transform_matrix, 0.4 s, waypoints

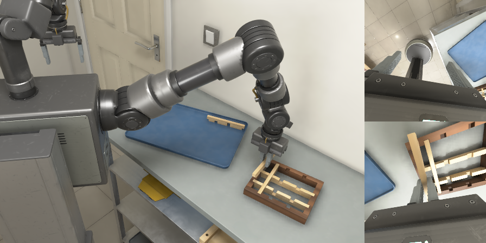R 87 -703 93, 0 0 -100, -73 -69 1, 11. L 457 -22 340, 0 0 -100, 0 -100 0, 110. Base. Camera -700 -297 938, 77 -11 -62, -13 -99 1
right matrix: 0.686 -0.728 -0.005 0.087 -0.728 -0.686 -0.002 -0.703 -0.002 0.005 -1.000 0.093; gripper: 0.011
left matrix: 1.000 0.001 -0.001 0.457 0.001 -1.000 0.001 -0.022 -0.001 -0.001 -1.000 0.340; gripper: 0.110
base: 0.000 0.000 0.000

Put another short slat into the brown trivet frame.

right matrix: 0.741 -0.672 -0.007 0.035 -0.672 -0.741 -0.006 -0.745 -0.001 0.009 -1.000 0.071; gripper: 0.000
left matrix: 1.000 0.001 0.000 0.457 0.001 -1.000 0.001 -0.022 0.000 -0.001 -1.000 0.340
base: 0.000 0.000 0.001
